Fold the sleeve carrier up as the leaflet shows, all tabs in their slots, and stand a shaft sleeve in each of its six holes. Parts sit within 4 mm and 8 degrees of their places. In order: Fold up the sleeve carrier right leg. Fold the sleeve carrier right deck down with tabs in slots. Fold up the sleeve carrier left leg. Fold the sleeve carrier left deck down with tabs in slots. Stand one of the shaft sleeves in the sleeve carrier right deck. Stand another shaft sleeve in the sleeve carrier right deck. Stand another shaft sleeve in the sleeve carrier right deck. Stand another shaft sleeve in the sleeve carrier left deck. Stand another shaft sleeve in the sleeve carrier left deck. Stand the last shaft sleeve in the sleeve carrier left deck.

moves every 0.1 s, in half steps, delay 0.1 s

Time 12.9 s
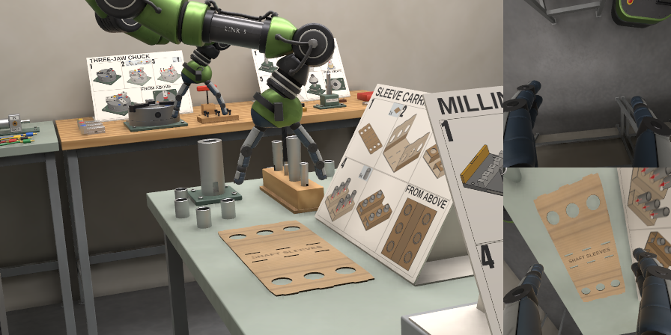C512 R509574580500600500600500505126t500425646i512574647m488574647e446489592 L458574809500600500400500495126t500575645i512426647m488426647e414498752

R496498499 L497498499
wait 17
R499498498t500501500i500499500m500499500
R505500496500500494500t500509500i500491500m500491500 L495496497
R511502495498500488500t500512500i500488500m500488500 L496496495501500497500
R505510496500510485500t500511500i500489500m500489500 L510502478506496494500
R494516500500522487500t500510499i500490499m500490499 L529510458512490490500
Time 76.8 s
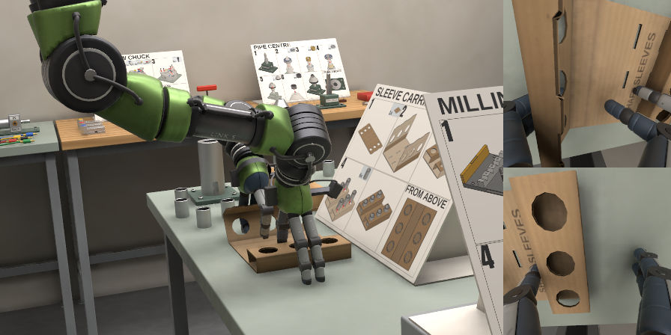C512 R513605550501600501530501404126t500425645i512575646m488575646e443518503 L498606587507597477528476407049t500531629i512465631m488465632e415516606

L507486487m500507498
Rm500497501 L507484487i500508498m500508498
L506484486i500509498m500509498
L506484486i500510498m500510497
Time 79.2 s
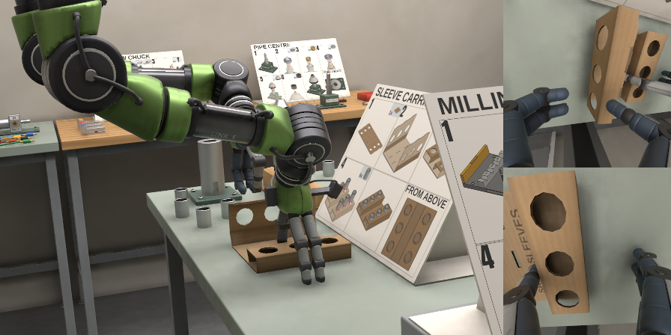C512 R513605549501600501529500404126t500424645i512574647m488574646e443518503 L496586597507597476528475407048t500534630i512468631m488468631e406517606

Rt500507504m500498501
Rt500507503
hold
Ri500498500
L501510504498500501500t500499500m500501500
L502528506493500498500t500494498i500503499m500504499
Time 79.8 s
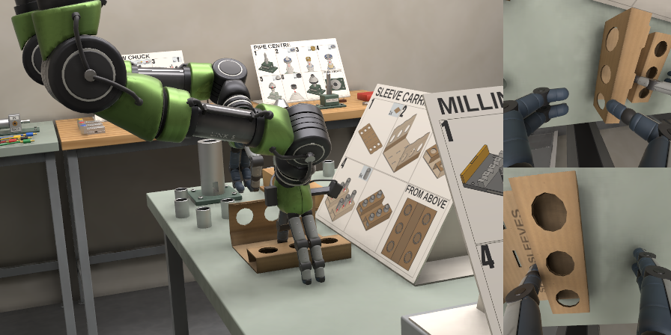C512 R513605550501600501530501404126t500425646i512574647m488574646e443518503 L495586598507597477528476407048t500534630i512468631m488468631e406517606

L500548506491500497500t500496500i500503500m500503500
Rt500507502 L501564504489500497500t500495499i500503499m500504499
L506560492487500498500t500490497i500508498m500508498
L511544474486500496500t500498500i500502500m500502500
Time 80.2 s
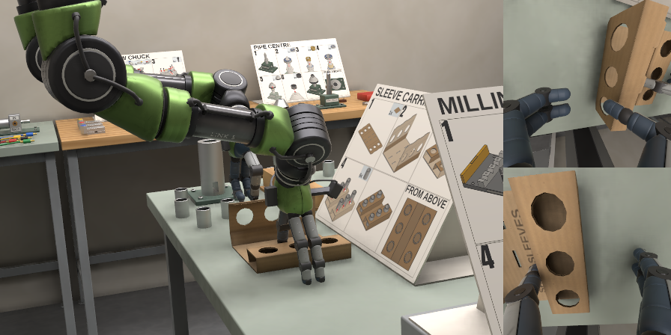C512 R513605550501600501529501404126t500425646i512574646m488574646e443518503 L495592599508596473527472408041t500529629i512471631m488472630e408517607

L515530460484500495500t500502501m500499501
L517524453484500495500
L515524455482500495500t500504502
Ri500498501 L512526463482500495500
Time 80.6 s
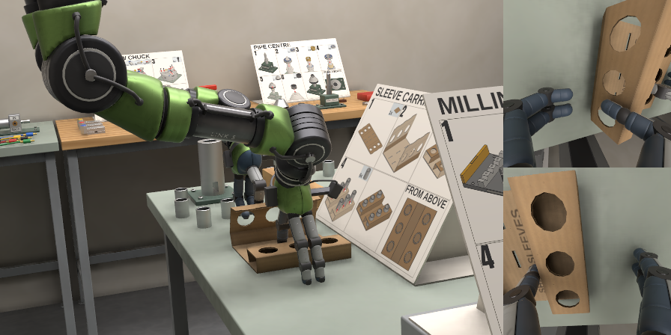C512 R513605550501600501529501404126t500425645i512574646m488574646e443518503 L497598593510593465527463411037t500527629i512473630m488473630e412516608

Rt500508504m500497502 L510526472484500497500
L507522477t500504502
L507518481495500497500t500500501i500501500m500501500
L507510483496500499500t500497499i500502499m500503499
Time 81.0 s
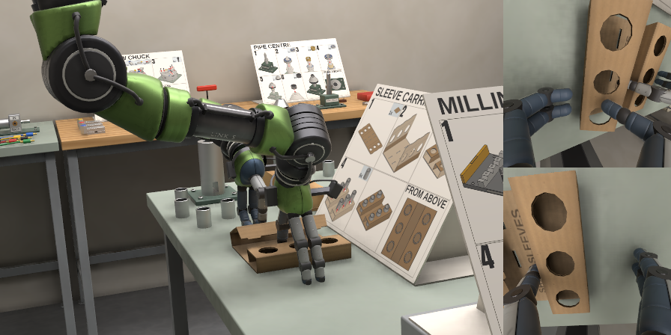C512 R513605550501600501530501404126t500425646i512574646m488574647e443518503 L498602587512589456526455415038t500528629i512473630m488473631e417515609

L506504486496500499500t500493497i500505498m500505498
Rm500497501 L507500487496500499500t500495498i500504499
L506500492t500499500i500502500m500502500
Lt500500501i500502500m500502500
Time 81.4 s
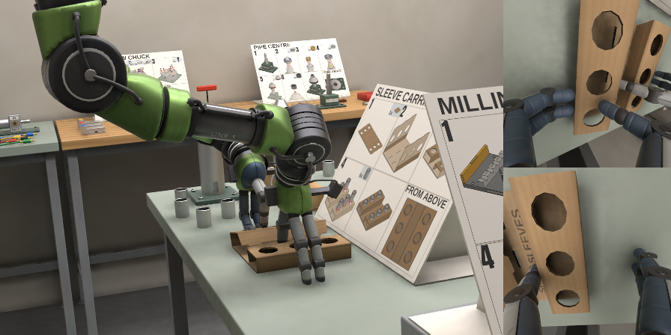C512 R513605550501600501529501404126t500425646i512574647m488574647e443518503 L499602585513588454525452416028t500522626i512476629m488476629e417515608

Ri500498501 L503500497t500500501i500503500
Lt500499501m500503500
Rm500497501 Li500504500m500504500
hold
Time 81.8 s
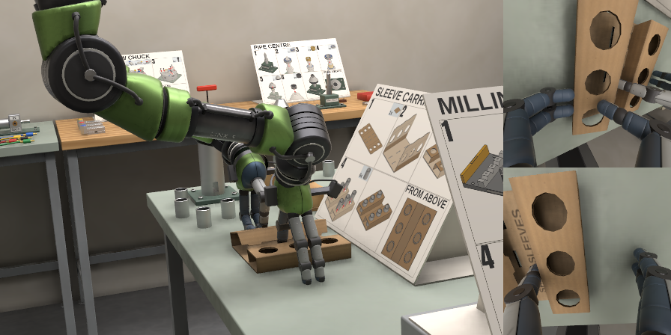C512 R513605550501600501529501404126t500425646i512574647m488574647e443518503 L499602585514588454525452416028t500521627i512476630m488476630e417515608

Rt500507503 Lt500500501i500503500m500503500
Lt500501501i500502500m500502500
Ri500497501 Lt500502501i500501500m500501500
L504500492503500501500
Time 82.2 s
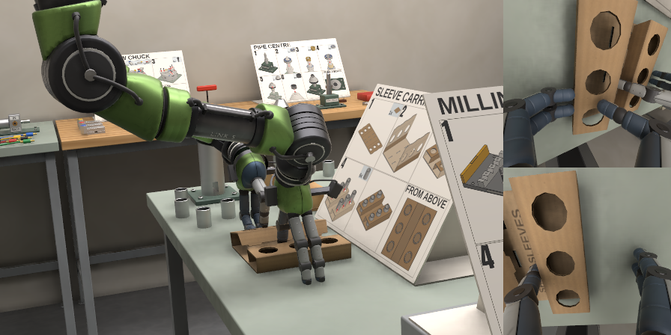C512 R513605550501600501529501404126t500425646i512574647m488574647e443518503 L499602585514588454525452416028t500521628i512476630m488476630e417515608

Rm500497500 L507498487505500503500m500501500
L506498486t500503501m500499500
L506500486i500501500
Rt500507502m500497501 L505502488503500501500i500501500m500501500
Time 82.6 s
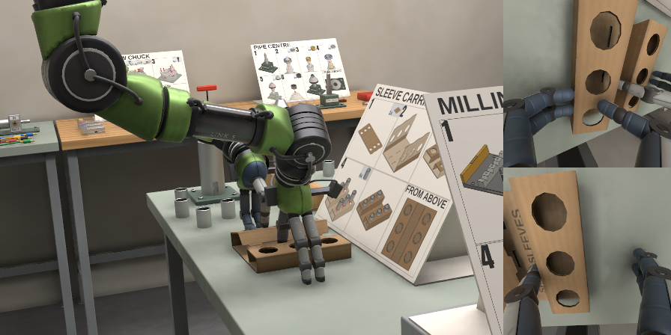C512 R513605550501600501530501404126t500425646i512574647m488574646e443518503 L500601584513589456525454415030t500522628i512475630m488475631e417515608

Lt500499500i500504499m500504499
Lt500498500i500505499
Rt500507503m500497502
hold
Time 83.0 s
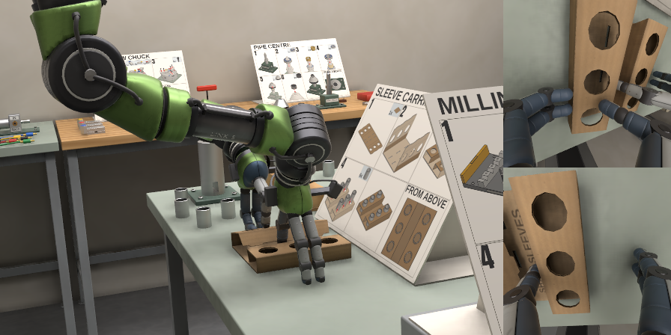C512 R513605550501600501530501404126t500425645i512574646m488574646e443518503 L500601583513589457526455414032t500523628i512474630m488473630e416515607

hold
hold
L502506499496500499500
L501508504
L501512504500500500500t500501500i500504499
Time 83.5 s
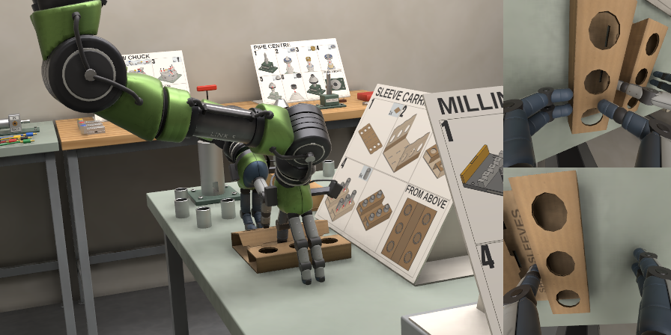C512 R513605550501600501530501404126t500425645i512574647m488574647e443518503 L500601583513589456526455415031t500522628i512474630m488474630e417515607

R495530497 L501514504509500503500t500503501i500501500m500501500
R497522503487502500500 L501516502512500505500t500504501i500499501m500499501
R499512509489502499500 L502514499509500503500t500504501i500498501
R499504511492502500500 Lt500504502
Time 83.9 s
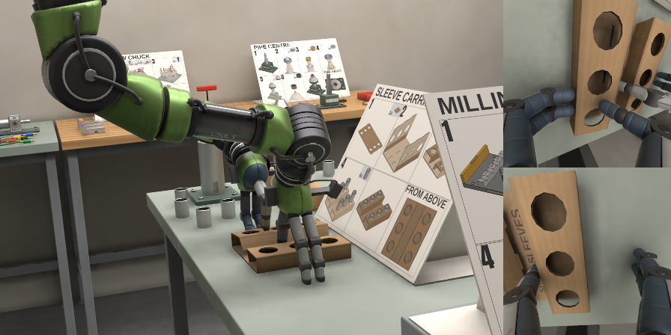C512 R513605550501600501529501404126t500425645i512574647m488574647e443518503 L500603583512590459526457413030t500523628i512476630m488476630e417515607

R499496509496502499500t500506503 Lt500504501
R497498511t500503502i500498501m500498501 Lt500503502
R495500516t500501501i500501500m500501500 Lt500503502
R495500516t500498500m500502499
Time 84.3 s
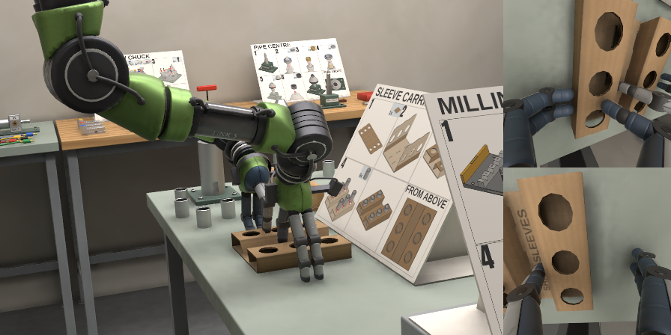C512 R513604552500600501529501404123t500432649i512572648m488572648e443518504 L500604584511591461526459413035t500527629i512474630m488475631e416516607

R493502517t500495498i500502499 L497504499
R492504515496502499500t500494497 Lt500502502
R492504515t500494497
R494504514t500493497
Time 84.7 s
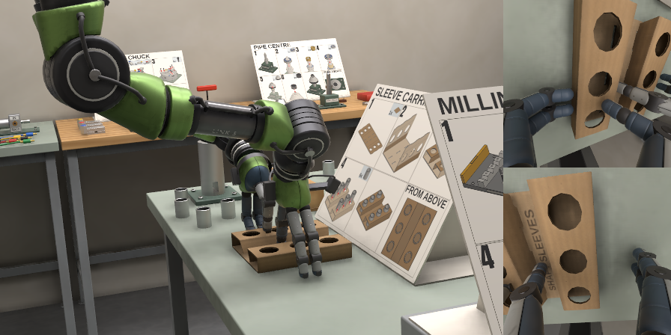C512 R512604554500600500529500404125t500431648i512574647m488573647e443518504 L500604584512591460526459413036t500527629i512474630m488475631e416515607

R494504514t500491497 Lt500501502
R493504513t500489496
R493504513t500488495
Rt500486494 Li500501500
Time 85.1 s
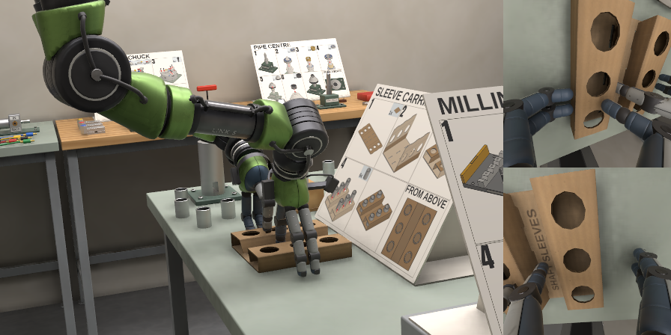C512 R512604555500600500528500404124t500432649i512574647m488574647e443518504 L500603584512591460526459413036t500527630i512474631m488474631e416515607

R496504508t500488494
Rt500489494
Rt500488494 Lt500502501
Li500502500
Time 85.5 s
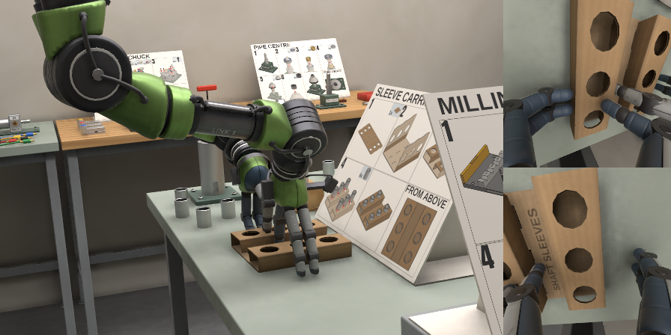C512 R511604556500600499528499404126t500427646i512574647m488574647e443518504 L500604584512591461526459413036t500526630i512473631m488474631e416515607

Rt500487494
hold
Rt500487494
Lt500503501
Li500503500
Rt500487493 Lm500502500
Lm500502499
R498496501497500499500t500486493 L498500501
R505488490493498498500 L496492508498498501500
R510472484491496497500 L495480510505498503500t500509501i500497500m500496500
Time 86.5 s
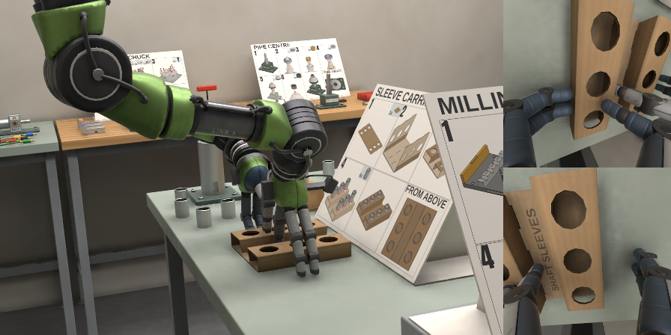C512 R511604556500600499528499404126t500426646i512574647m488574647e443518504 L500604584512591461527459413036t500527629i512474631m488474631e416516607

R508448485 L496466508516498505500t500510501m500495500
R507426477t500495497 L497456505528498508500m500496500
R510408459t500499499 L497452505530498509500
R517406432t500502500 L495454506528500508500t500502500
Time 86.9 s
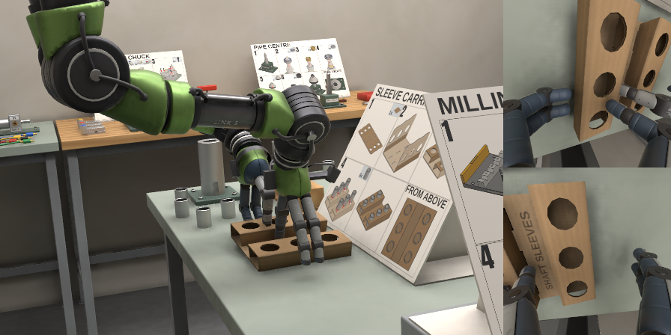C512 R513596553502600495530495405126t500415641i512574647m488574647e441518503 L500599586509595469529468410047t500535630i512471631m488470630e410517605

R524416409t500507504 L497458509525500507500t500498499
R522436388501504502500t500509505 L490462514519500507500t500498500i500501499
R518458375501512502500 L481462525514500506500t500495499i500503499m500502500
R509476367503520501500t500505502 L461468543512500505500t500495500i500502500
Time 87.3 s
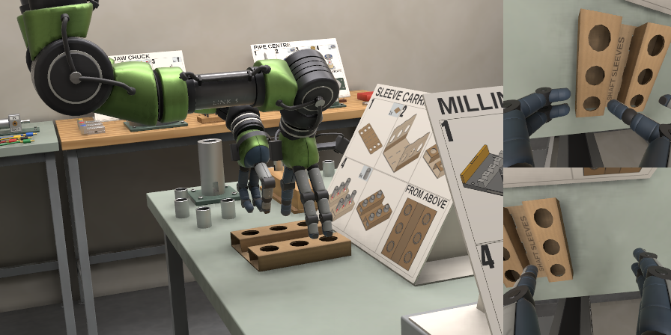C512 R517583538502600496529496404126t500421644i512574647m488574647e438518501 L499592588505598482530481407047t500534630i512471631m488470630e407517604

R503488363503524501500 L438478570514500504500t500498499i500501500m500501500
R499494362503526501500 L417490591514500504500t500496498i500503499m500503499
R499498362503526501500 L406496602516500505500t500499500i500501500m500501500
R500498370503524501500 L404500607516500505500t500496499i500502499m500502499
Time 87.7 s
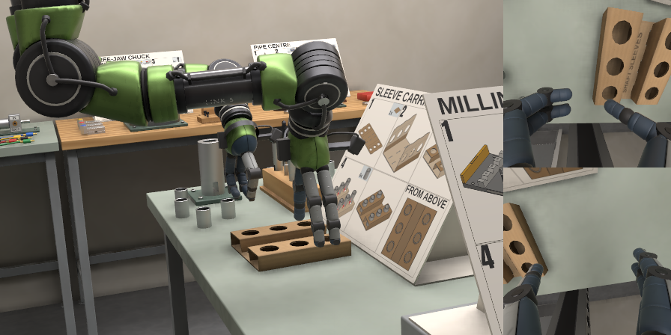C512 R518581519501600498518498402126t500425645i512574647m488574647e435518501 L491589597504599488530487406041t500531629i512473630m488472630e400518604

R499500389502520499500 L405500607519500507500t500499501i500499501m500500501
R500500418500514500500 L415506596516500505500
R500500452 L431518576
R499500477498504501500 L453522550i500499500
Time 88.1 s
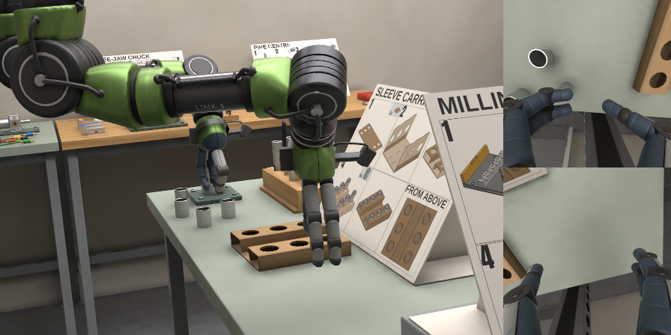C512 R518581500500600500506500400126t500425645i512574647m488574647e436518501 L474589616501600498531498405038t500528629i512473631m488473631e390518601

L475518527
R497500499
hold
L496500501
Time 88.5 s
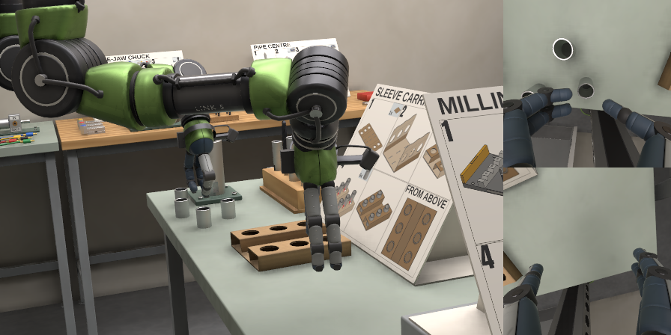C512 R518581498500600500505500400126t500425645i512574647m488574647e436518501 L470592620500600499531499405039t500529629i512473631m488473631e389518600

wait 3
R496498499 L497498499
R496496499 L496496499
hold
L496498499
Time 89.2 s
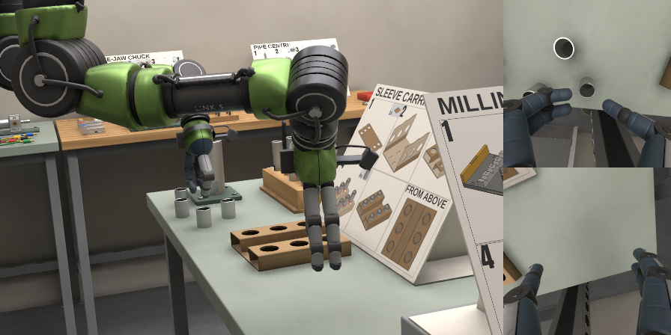C512 R518581498500600499505499400126t500425645i512574647m488574647e435518501 L470592620500600499531499405039t500529629i512473631m488473631e389518600

hold
hold
L500512500502500499500t500498500i500502500m500502500
L504526499i500501500
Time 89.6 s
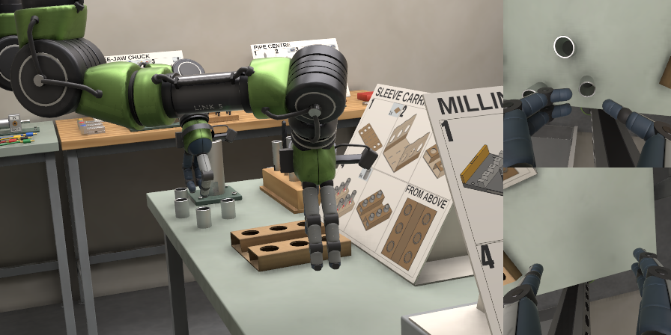C512 R518581498500600500505500400126t500425645i512574647m488574647e435518501 L469592620500600499531499405039t500529629i512473631m488473631e388518600

L503538497t500496498i500503499m500503499
L501542497t500499500i500501500m500501500
L497542499
L498538501
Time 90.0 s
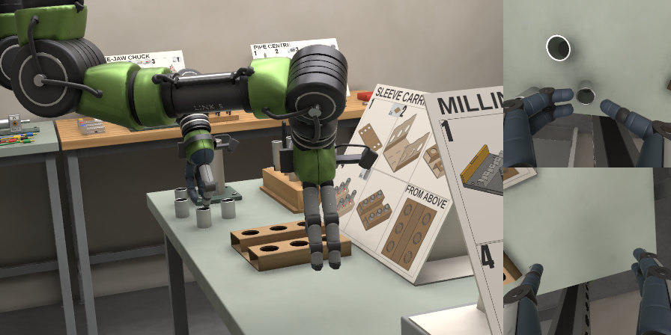C512 R518581498500600499505500400126t500425645i512574647m488574647e435518501 L470598620500600500531500405034t500526629i512475630m488475630e390518601

L498526501
hold
hold
Lt500496500i500504500m500504500
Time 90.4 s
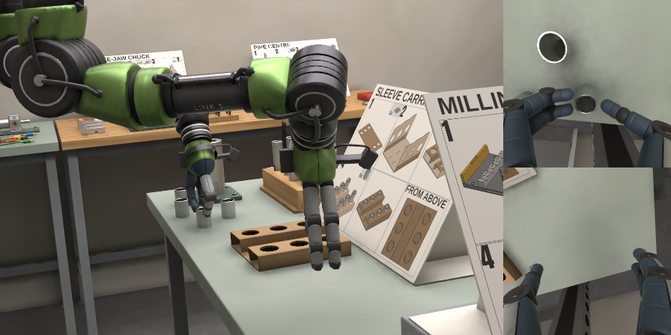C512 R518581498500600499505499400126t500425645i512574647m488574647e435518501 L470602620500600500531500405035t500526629i512475630m488475631e391518601

Lt500495500i500505500m500505500
Lm500505500
Lt500495500i500505500m500505500
Lt500495500i500505500m500505500
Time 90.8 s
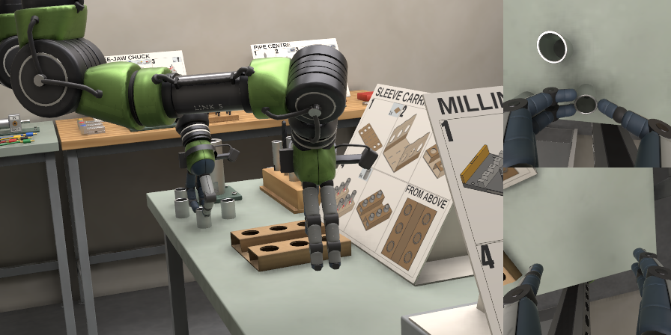C512 R518581498500600500505500400126t500425645i512574647m488574647e435518501 L470602620500600500531500405025t500522629i512479630m488479631e391518601

Lt500501500i500505500m500500499
Lt500499499i500500499m500501499
Lt500496497i500502498m500503498
Lt500493496i500502498m500505498
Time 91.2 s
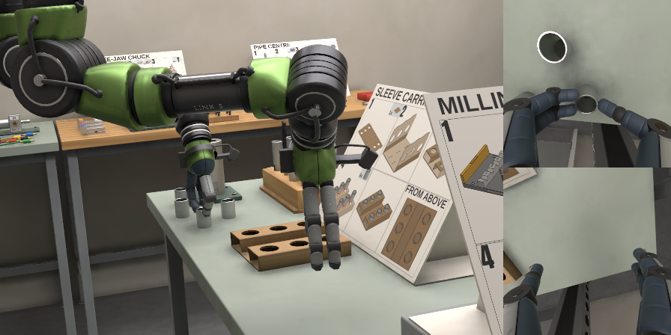C512 R518581498500600499505499400126t500425645i512574647m488574647e435518501 L470602620500600500531500405024t500522630i512481631m488480631e391518601

Lt500495498i500502499m500504499
L498494501
L498472501i500503499
L499446498
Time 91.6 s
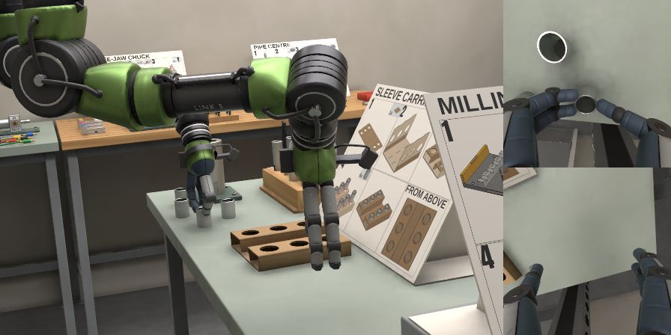C512 R518581498500600499505499400126t500425645i512574647m488574647e435518501 L470601620500600500531500405023t500520629i512481630m488480631e391518601

L504416486
L513400467
L528418435m500504498
L542448405503500501500t500495498i500504498m500505498
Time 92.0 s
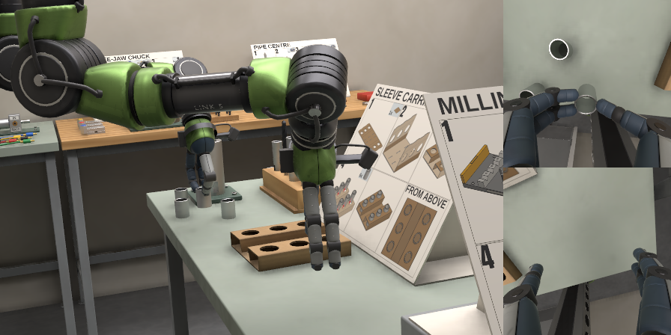C512 R518581498500600499505499400126t500425645i512574647m488574647e435518501 L472589617500600500531500405023t500520629i512481630m488480631e388518600

L552478385
L558492377503500501500
L559498373
L559498373
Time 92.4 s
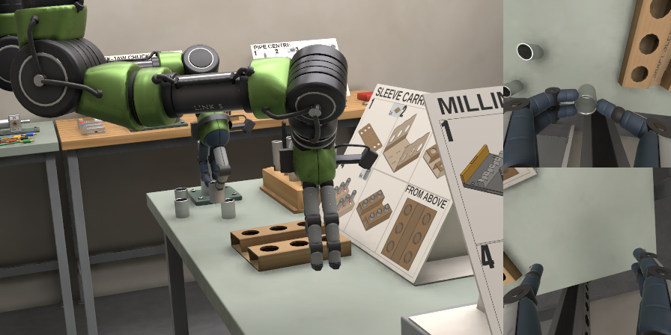C512 R518581498500600499505499400126t500425645i512574647m488574647e435518501 L481584597499600503531503405022t500520629i512481630m488480631e391518602

L558498371500500500500
L559500373
L559500373502500499500
L559502373
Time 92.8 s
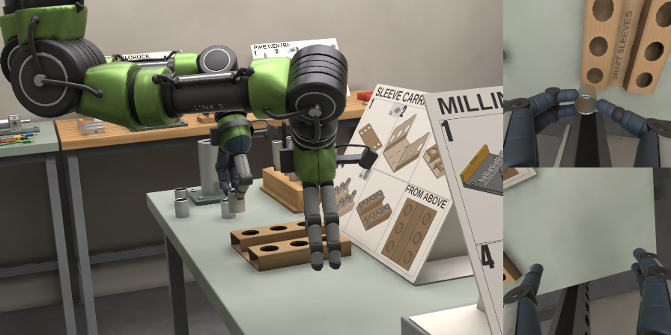C512 R518581498500600499505499400126t500425645i512574647m488574647e435518501 L491584577498600504531504405022t500520629i512481630m488480631e401518602

L556510378
L552522385500500500500
L538538415
L525546444
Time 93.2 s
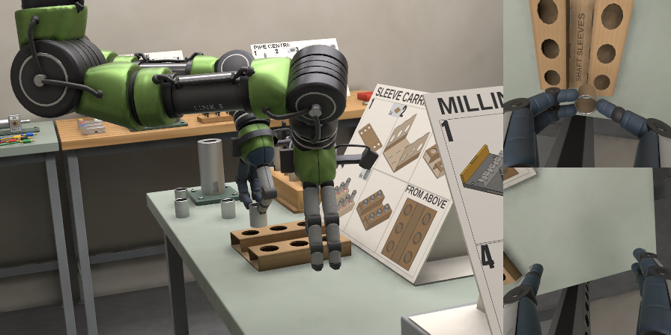C512 R518581498500600499505499400126t500425645i512574647m488574647e435518501 L500587558498600505531505405022t500520629i512481630m488480631e414516597

R496498501 L511538474
hold
hold
L496502501499500498500
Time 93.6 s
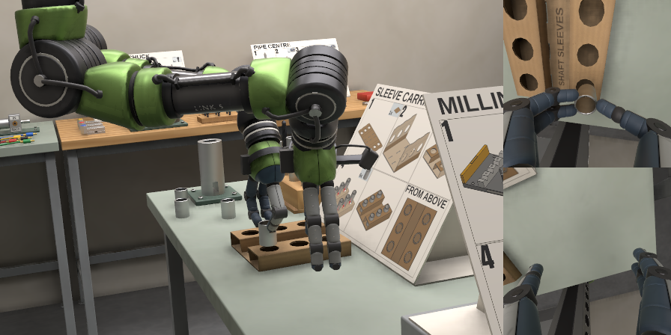C512 R518581498500600500505500400126t500425645i512574647m488574647e435518501 L502592555498600505531505405022t500520629i512481630m488480631e417515595

L498500501
hold
L499504503
L500514506501500497500
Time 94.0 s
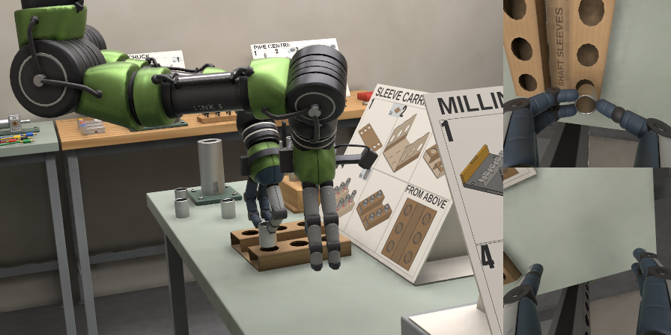C512 R518581498500600500505500400126t500425645i512574647m488574647e435518501 L502593555498600504531505405022t500520629i512481630m488480631e417515595

L500524508
L498532507
L497534505499500498500
L499534503
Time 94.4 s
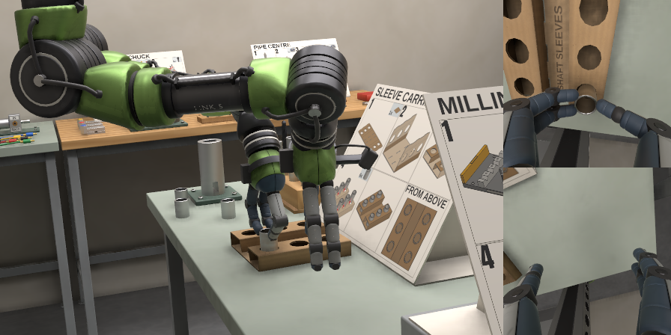C512 R518581498500600500505500400126t500425645i512574647m488574647e435518501 L502598556499600505531505405022t500520629i512481630m488480631e418515595

L498528501t500497499i500502499m500503499
L498518501t500501500i500501500m500501500
Lt500502500i500498500m500498500
Lt500503500i500497500m500497500
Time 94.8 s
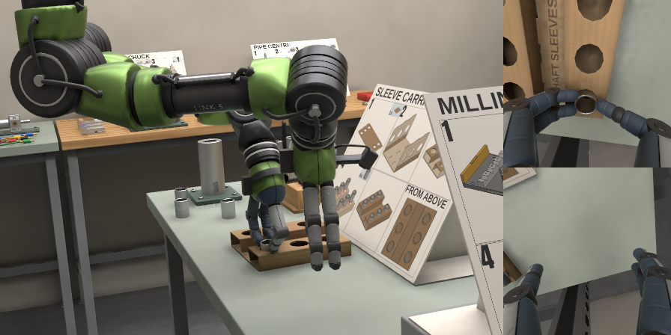C512 R518581498500600500505500400126t500425645i512574647m488574647e435518501 L502601556500600505531505405024t500521629i512480630m488479631e420514594

L496486501t500504500i500495500m500496500
L496460501t500507501i500493500m500493500
L495436516t500507501m500495500
L487428546t500504501
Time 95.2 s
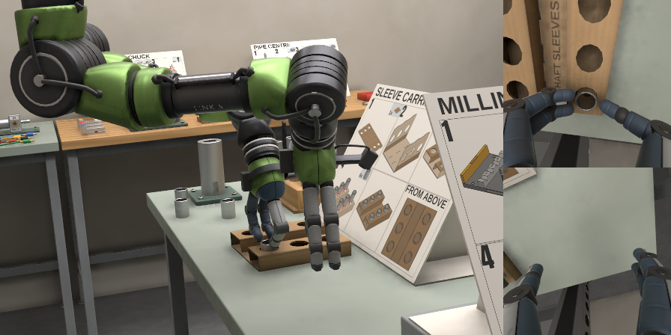C512 R518581498500600500505500400126t500425645i512574647m488574647e435518501 L502596556500600505531504405036t500527629i512474631m488474631e418515595

L477438580498500501500
L467462611
L464482628498500501500
L462494635
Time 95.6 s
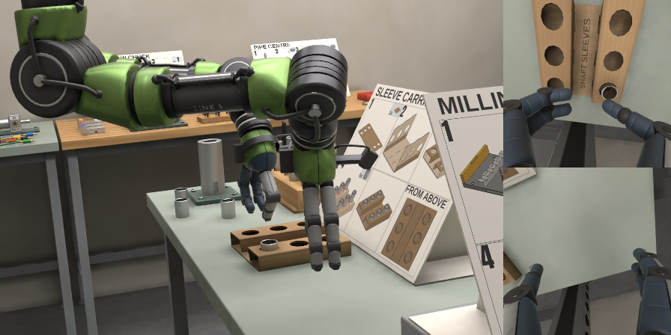C512 R518581498500600500505500400126t500425645i512574647m488574647e435518501 L499589568500600504531503405039t500528630i512472631m488473631e411517599

L463498637498500501500
L463498637
L463500637
L463500637500500500500
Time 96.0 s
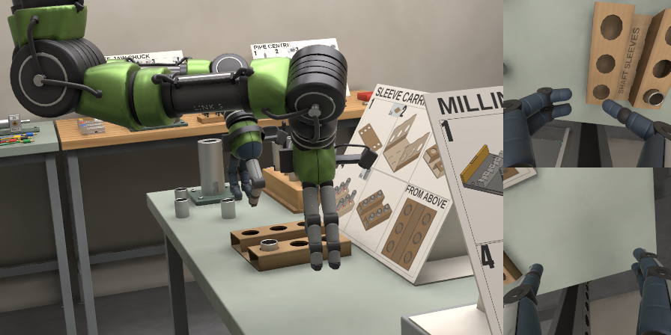C512 R518581498500600500505500400126t500425645i512574647m488574647e435518501 L492589593500600502531502405039t500528630i512472631m488473631e402518603

L463500637
L461498638500500500500
L461500638498500501500
L463500637
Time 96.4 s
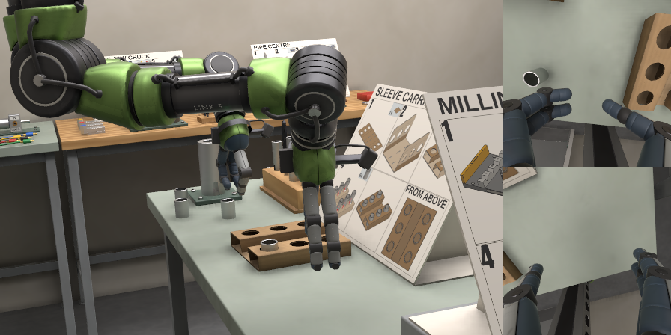C512 R518581498500600500505500400126t500425645i512574647m488574647e435518501 L487589616500600501531501405039t500528630i512472631m488473631e400518605

L467506623
L474516598
L482520564
L489516533
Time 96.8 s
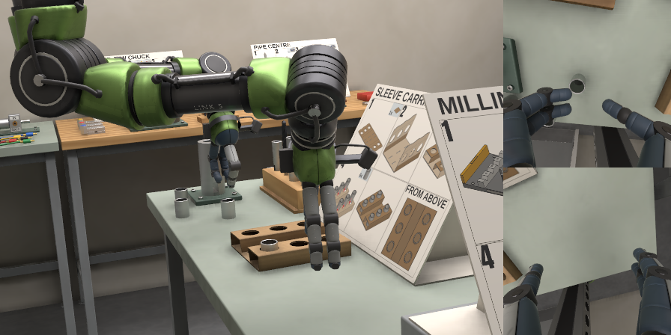C512 R518581498500600500505500400126t500425645i512574647m488574647e435518501 L482590632500600500531500405039t500528630i512472631m488473631e402518607

hold
hold
L498498501
hold
L498500501m500501500
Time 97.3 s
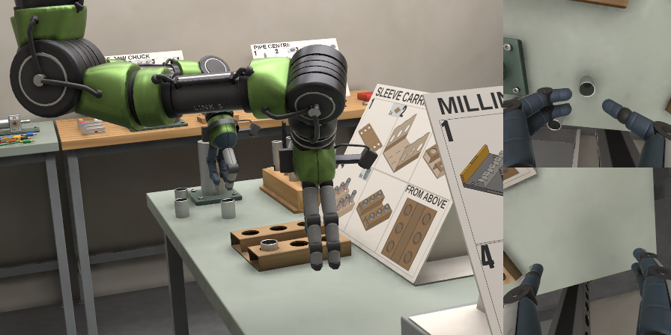C512 R518581498500600500505500400126t500425645i512574647m488574647e435518501 L482592634500600500531500405039t500528630i512472631m488473631e403518608

L500512500t500497499i500502500m500502499
L503526501t500498500i500503500m500502500
L504536499t500497499i500502499m500502499
L502542499t500500501i500500501m500501500
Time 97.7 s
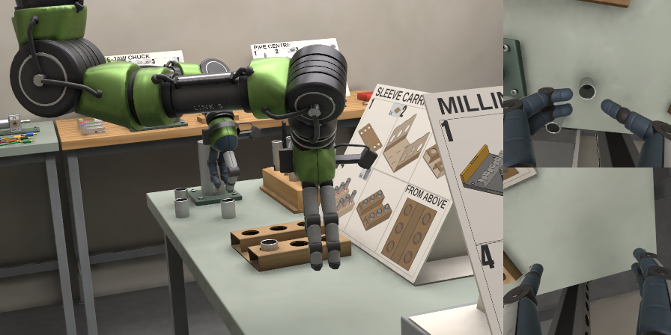C512 R518581498500600499505499400126t500425645i512574647m488574647e435518501 L482594635500600500531501405035t500527629i512474630m488474631e404518609

L499542498i500501500
L497538499
L498526501i500501500
Lt500499499
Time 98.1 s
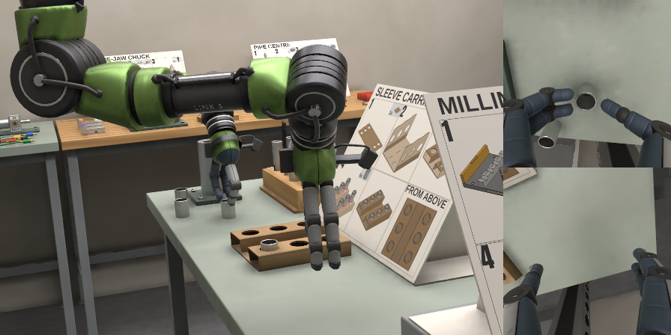C512 R518581498500600499505499400126t500425645i512574647m488574647e435518501 L482601634500600500531501405035t500527630i512475631m488475630e406517610

L498504501
Lt500495499i500504500m500504500
Lt500495500i500505500m500505500
Li500505500
